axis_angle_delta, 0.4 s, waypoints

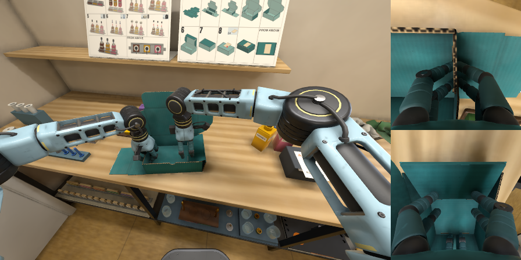R 478 34 74, 0 -5 -100, -100 -6 0, 57, tips 18 -38 132, 19 35 131, -19 38 131, -19 -38 131. L 471 203 16, 1 0 -100, -6 100 0, 0, tips 19 5 129, 19 -7 129, -19 -3 130, -19 8 130. Base. Head 0 43. Camera 130 0 498, 73 0 -68, 0 -100 0

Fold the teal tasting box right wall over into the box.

right position: 0.4 -0.8 0.6; rotation: 0.14 -0.61 -0.78 14.8; gripper: 3.6; thumb: 0.0 1.1 -0.1; index: 0.0 -1.4 -0.2; middle: 0.0 -1.7 -0.2; ring: 0.0 1.7 -0.2
left position: 0.0 0.0 -1.5; rotation: -0.32 0.87 0.38 0.2; thumb: 0.0 -2.9 -2.1; index: 0.0 4.0 -3.6; middle: 0.0 3.9 -3.6; ring: 0.0 -4.1 -3.5
base: 0.0 0.0 0.0
